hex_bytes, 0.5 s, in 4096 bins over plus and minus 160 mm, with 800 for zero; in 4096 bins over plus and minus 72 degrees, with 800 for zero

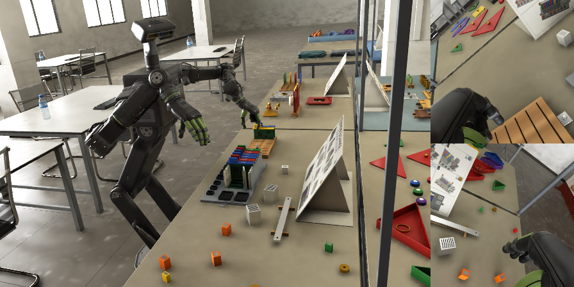R -115 418 1149, 0 100 0, 78 0 -62, 96, tips 15 -12 123, 21 106 124, 4 106 125, -13 107 122, -28 104 102. L 123 610 1759, -4 100 1, -94 -4 33, 35, tips 15 -12 124, 15 -81 125, 6 -44 74, -10 -40 66, -21 -39 59. Base. Camera 756, -4 36 93, 100 10 0

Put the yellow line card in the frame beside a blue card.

8047FE7FE80080080000080080080080080080080080080080080080080080080025A80E871800800800A22800800800800800800800800800800800800800800800800800800
